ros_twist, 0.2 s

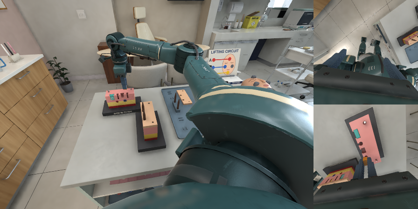R 549 -398 1038, 0 0 -100, 67 -74 0, 11. L 257 131 1388, 0 0 -100, 0 -100 0, 110. Base. Head -52 40. Camera 82 -67 1373, 47 -60 -64, -79 -62 0

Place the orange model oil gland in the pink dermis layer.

right_twist: {linear: {x: 0.036, y: 0.043, z: -0.018}, angular: {x: 0.03, y: -0.02, z: 0.28}}
right_gripper: {position: 0.000}
left_twist: {linear: {x: 0.000, y: 0.000, z: 0.000}, angular: {x: 0.00, y: 0.00, z: 0.00}}
left_gripper: {position: 0.110}
cmd_vel: {linear: {x: 0.000, y: 0.000}, angular: {z: 0.00}}
head: {pan: 0.00, tilt: 0.00}
